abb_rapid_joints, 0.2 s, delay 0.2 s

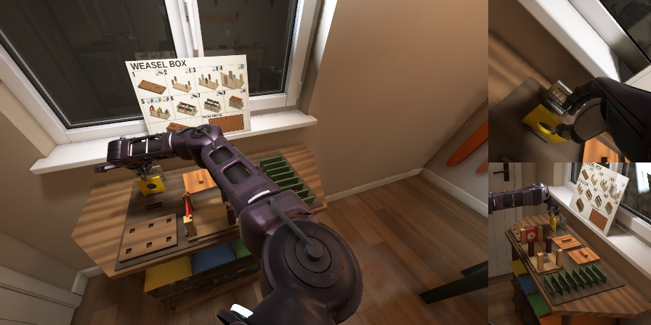R joints 88 34 -102 63 57 -67 80, 663 -272 120, 0 0 -100, 77 -64 0, 22, tips 12 22 104, 20 57 105, 5 57 105, -8 34 55, -18 33 50. Torso joints 656. Base. Head -59 41. Camera 96 -75 586, 39 -65 -65, -86 -52 0
MoveAbsJ [88.0,34.3,-101.7,62.9,57.0,-67.5,79.9], vmax, fine, tool0;
g_MoveTo 21.9;
Set_thumb [12.4,22.1,104.3];
Set_index [20.1,56.7,105.3];
Set_middle [4.9,56.5,105.3];
Set_ring [-8.3,34.3,55.2];
Set_little [-18.0,32.9,49.7];
Set_torso [656.2];
Set_base [0.0,0.0,0.0];
Set_head [-58.9,40.8];

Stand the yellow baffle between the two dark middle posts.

MoveAbsJ [87.4,34.2,-101.6,62.5,56.7,-67.0,80.0], vmax, fine, tool0;
g_MoveTo 22.2;
Set_thumb [12.5,21.6,104.3];
Set_middle [5.7,56.2,104.7];
Set_ring [-8.3,34.3,54.6];
Set_little [-18.2,32.9,49.6];
